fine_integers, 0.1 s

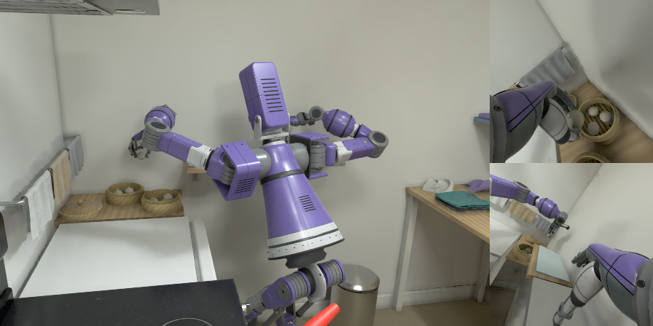R 353 -198 294, 31 35 -88, 59 65 47, 96, tips 15 -12 123, 21 106 124, 4 106 125, -13 107 122. L 608 360 221, 3 8 -100, -40 -91 -8, 34, tips 14 -21 124, 24 -70 125, 7 -70 125, -10 -41 60. Base. Camera -1124 892 724, 81 -51 -29, -53 -85 2
35287,-19847,29387,10401,26983,6709,9600,1496,-1197,12308,2111,10566,12424,395,10619,12530,-1255,10669,12162,60760,36011,22055,-29944,6325,-143,3384,1447,-2120,12362,2390,-7036,12474,667,-6971,12527,-984,-4108,5975,0,0,0

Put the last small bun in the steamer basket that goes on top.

35291,-19841,29381,10399,26987,6708,9600,1493,-1193,12310,2112,10562,12425,393,10616,12531,-1256,10666,12164,61770,39594,19156,-30215,4470,-234,1928,1433,-2497,12295,2374,-6891,12447,660,-6718,12454,-985,-4109,5965,-6,-1,0
